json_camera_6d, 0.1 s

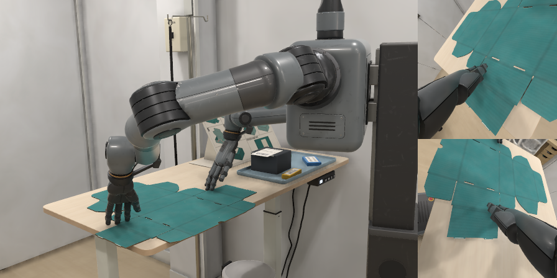R 96 135 1609, 45 84 31, -84 52 -17, 29, tips 58 103 74, 33 143 96, 6 153 101, -22 145 97. L -210 235 1230, 18 98 -13, 37 -18 -91, 28, tips 58 -103 74, 33 -143 96, 6 -154 101, -22 -144 97. Base. Camera 1392, -3 -98 -21
{"right": {"position": [0.096, 0.135, 1.609], "rotation": [0.298, 0.185, -0.936, -0.840, 0.517, -0.165], "gripper": 0.029, "thumb": [0.058, 0.103, 0.074], "index": [0.033, 0.143, 0.096], "middle": [0.006, 0.153, 0.101], "ring": [-0.022, 0.145, 0.097]}, "left": {"position": [-0.210, 0.235, 1.230], "rotation": [0.910, -0.113, 0.398, 0.375, -0.185, -0.909], "gripper": 0.028, "thumb": [0.058, -0.103, 0.074], "index": [0.033, -0.143, 0.096], "middle": [0.006, -0.154, 0.101], "ring": [-0.022, -0.144, 0.097]}, "base": [0.000, 0.000, 0.000]}

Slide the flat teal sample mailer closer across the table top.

{"right": {"position": [0.099, 0.138, 1.610], "rotation": [0.302, 0.176, -0.937, -0.823, 0.544, -0.163], "gripper": 0.025, "thumb": [0.059, 0.103, 0.074], "index": [0.033, 0.143, 0.096], "middle": [0.006, 0.146, 0.109], "ring": [-0.022, 0.145, 0.097]}, "left": {"position": [-0.207, 0.240, 1.228], "rotation": [0.912, -0.119, 0.392, 0.362, -0.213, -0.908], "gripper": 0.025, "thumb": [0.057, -0.103, 0.074], "index": [0.033, -0.143, 0.096], "middle": [0.006, -0.148, 0.107], "ring": [-0.021, -0.144, 0.097]}, "base": [-0.009, 0.000, 0.000]}
